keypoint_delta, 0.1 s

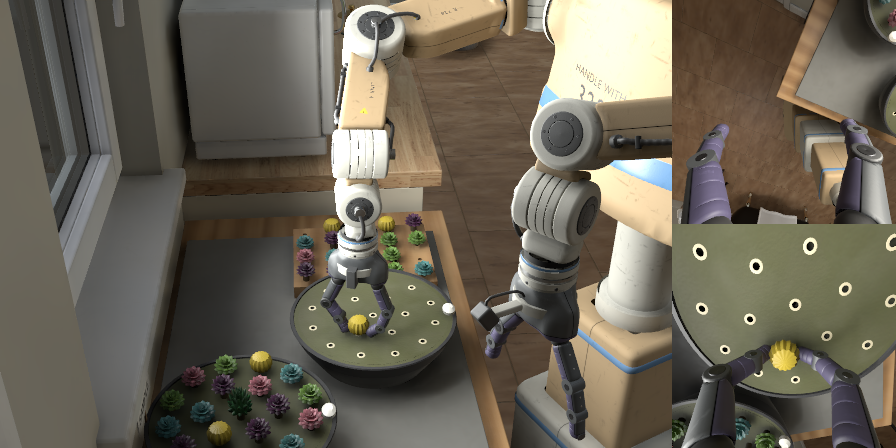R 18 878 1112, 0 100 0, 96 1 -29, 25, tips 0 -21 145, 0 21 145. L 208 683 756, 0 100 0, -47 0 88, 126, tips 0 75 146, 0 -74 147. Base. Camera 982, -1 53 85, 100 2 0

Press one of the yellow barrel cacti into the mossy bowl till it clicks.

R500499500514499496487499505t500510497i500484496 L500500500500500500500500500 B500500500
